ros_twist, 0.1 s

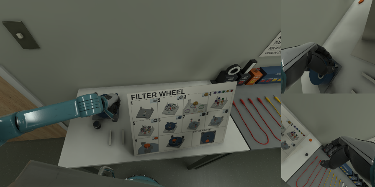R 468 -438 343, 0 0 -100, 92 39 0, 34, tips 15 22 125, 24 72 125, 6 71 125. L 417 198 71, 0 0 -100, -100 7 0, 28, tips 15 -25 124, 24 -68 125, 6 -68 125. Base. Head 10 52. Camera 121 13 620, 60 11 -79, 18 -98 0

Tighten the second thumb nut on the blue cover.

right_twist: {linear: {x: 0.000, y: 0.000, z: 0.000}, angular: {x: 0.00, y: 0.00, z: 0.00}}
right_gripper: {position: 0.035}
right_thumb: {thumb_x: 0.000, thumb_y: 0.000, thumb_z: 0.000}
right_index: {index_x: 0.000, index_y: 0.000, index_z: 0.000}
right_middle: {middle_x: 0.000, middle_y: 0.000, middle_z: 0.000}
left_twist: {linear: {x: -0.002, y: 0.005, z: -0.002}, angular: {x: 0.00, y: 0.00, z: -0.64}}
left_gripper: {position: 0.011}
left_thumb: {thumb_x: 0.000, thumb_y: 0.000, thumb_z: 0.000}
left_index: {index_x: 0.000, index_y: -0.017, index_z: 0.000}
left_middle: {middle_x: 0.000, middle_y: -0.017, middle_z: 0.000}
cmd_vel: {linear: {x: 0.000, y: 0.000}, angular: {z: 0.00}}
head: {pan: 0.00, tilt: 0.00}
